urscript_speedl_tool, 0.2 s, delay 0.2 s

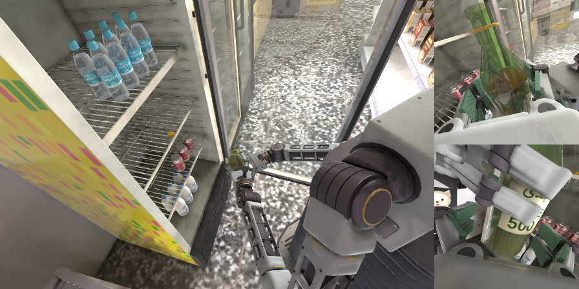R -24 893 584, -94 8 -34, -35 -1 94, 112. L -26 829 596, -18 20 96, 98 0 19, 68. Camera 1731, -10 75 65, 99 14 0

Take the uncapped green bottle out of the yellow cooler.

speedl(in_tool([0.000, 0.000, 0.000, 0.00, 0.00, 0.00]), a=5) # right
rq_move(0) # right
speedl(in_tool([0.001, 0.003, 0.000, 0.00, 0.00, 0.00]), a=5) # left
rq_move(122) # left
